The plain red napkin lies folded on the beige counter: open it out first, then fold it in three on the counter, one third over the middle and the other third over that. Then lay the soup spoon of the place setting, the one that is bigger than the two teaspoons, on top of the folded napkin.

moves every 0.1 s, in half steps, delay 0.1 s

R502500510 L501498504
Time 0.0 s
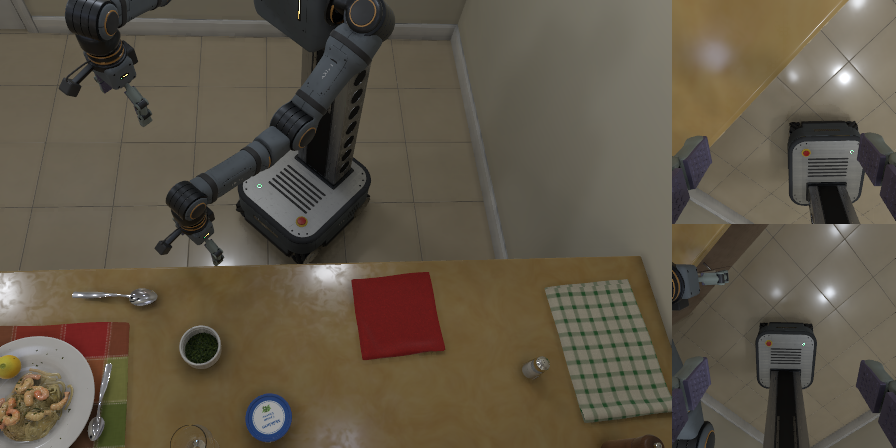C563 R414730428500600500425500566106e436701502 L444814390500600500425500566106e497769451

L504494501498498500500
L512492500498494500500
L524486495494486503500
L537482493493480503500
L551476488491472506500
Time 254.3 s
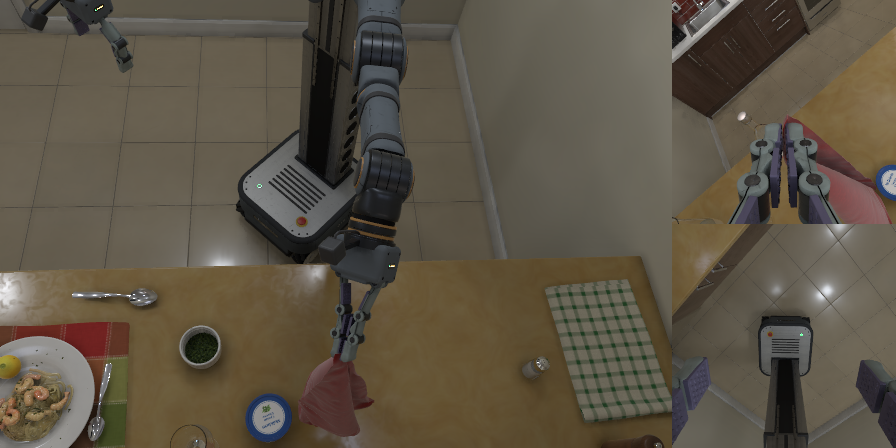C563 R414692428500600501425500566106e436662502 L518683297483551415420543542002e533680424

hold
hold
hold
hold
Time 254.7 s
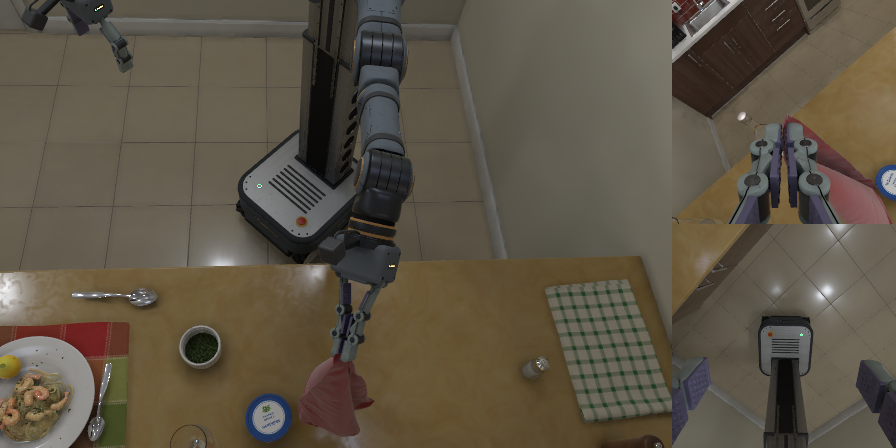C563 R414692428500600501425500566106e436662502 L518683297483551415420543542003e533680424

hold
hold
hold
hold
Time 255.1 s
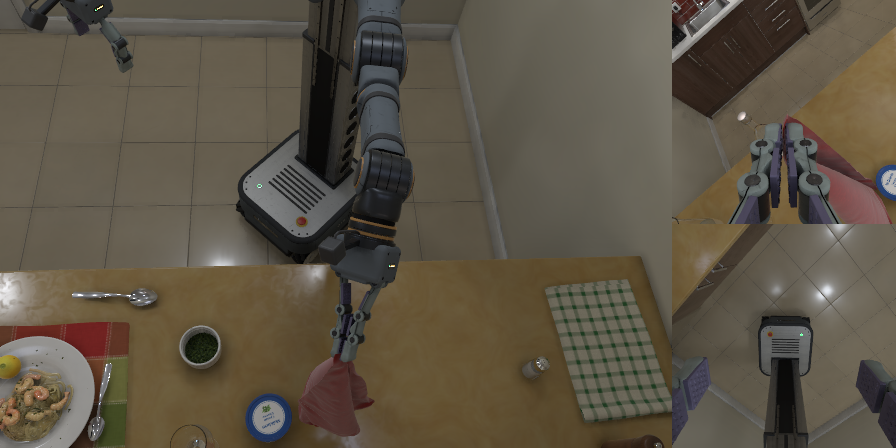C563 R414692428500600501425500566106e436662502 L518683297483551415420543542002e533680424

hold
hold
hold
hold
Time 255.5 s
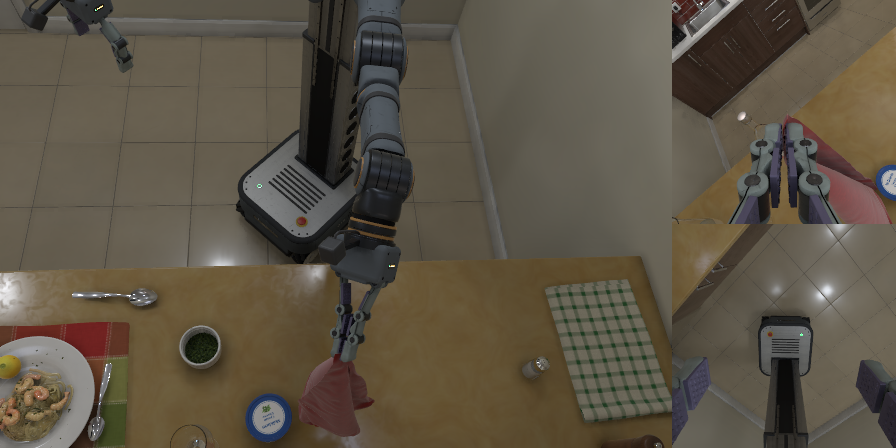C563 R414692428500600501425500566106e436662502 L518683297483551415420543542003e533680424

hold
hold
hold
hold
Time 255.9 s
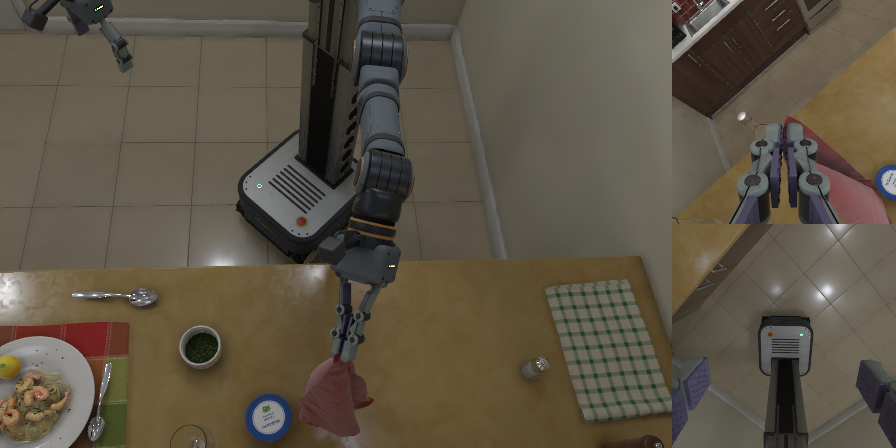C563 R414692428500600501425500566106e436662502 L518683297483551415420543542002e533680424

hold
hold
hold
hold
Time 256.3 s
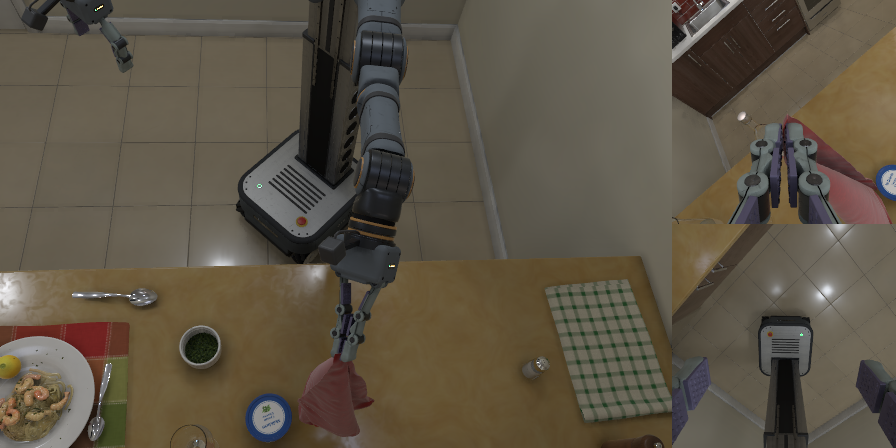C563 R414692428500600501425500566106e436662502 L518683297483551415420543542003e533680424

hold
hold
L500498510501496504500
L500498510500494510500
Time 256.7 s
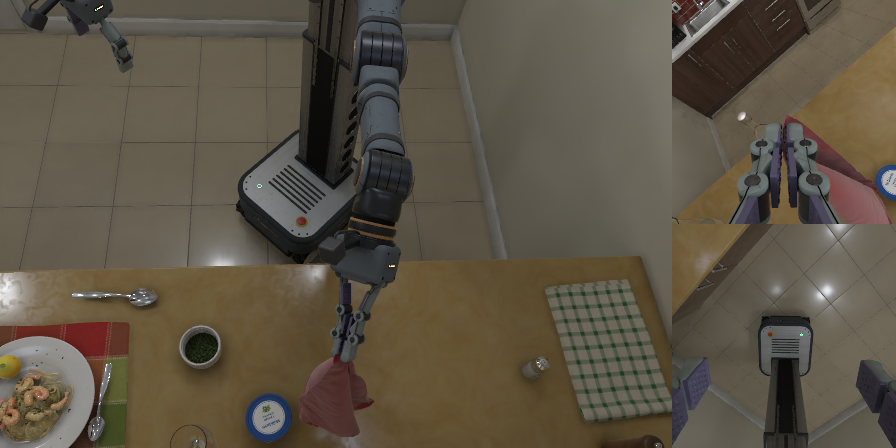C563 R414692428500600501425500566106e436662502 L518683297483551415420543542002e533680424

L500498510501490518500
L500498510503486524500
L502496510504482530500
L500498510505480536500
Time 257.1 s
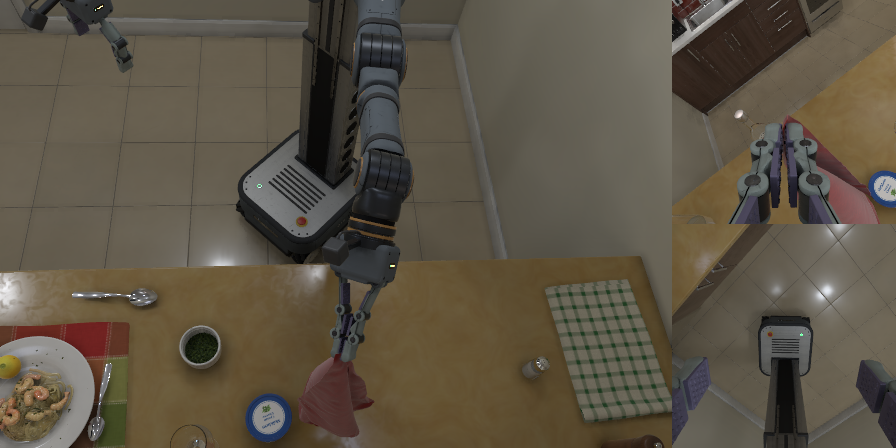C563 R414692428500600501425500566106e436662502 L518683298483550415416537539003e533682423

L500498512505478538500
L500498510506476540500
L500498510506476542500
L500498510508476541500
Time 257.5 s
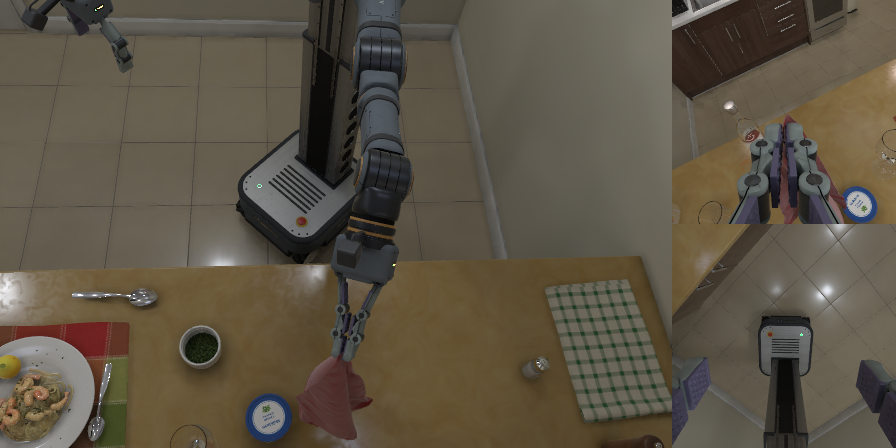C563 R414692428500600501425500566106e436662502 L518683298483549415407519530002e534684423

L500496510506476542500
L502496510506476540500
L502496508506476540500
L502496508506476540500
